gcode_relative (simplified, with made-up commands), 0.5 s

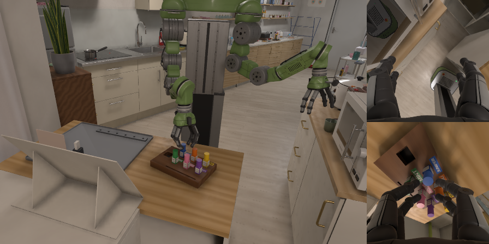R 542 -91 106, 16 7 -99, -48 88 -1, 31, tips 18 -24 147, 18 24 147, -18 24 147, -18 -23 147. L 391 510 253, 15 15 -98, 46 -89 -6, 126, tips 18 74 147, 18 -74 147, -18 -74 147, -18 74 147. Base. Camera 1491 -75 672, -90 -3 -43, -5 100 4

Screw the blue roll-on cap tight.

T1 G91 G1 X-13.7 Y8.5 Z0.3 A0.3 B0.5 C57.8 S31.4
